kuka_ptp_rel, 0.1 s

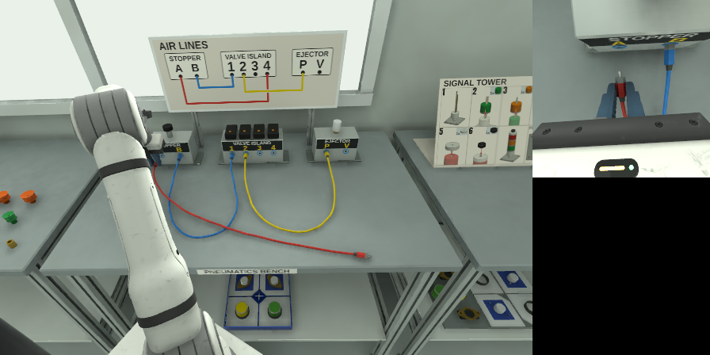R joints -55 35 83 -9 46 28, 463 532 67, 25 16 -95, 54 -84 0, 13. Torso joints 370. Base. Camera -14 -224 648, 65 41 -64, 51 -86 -4

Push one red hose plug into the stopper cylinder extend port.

PTP_REL {A1 0.05, A2 0.20, A3 -0.23, A4 -0.10, A5 0.05, A6 0.27}
GRIP(0.3)
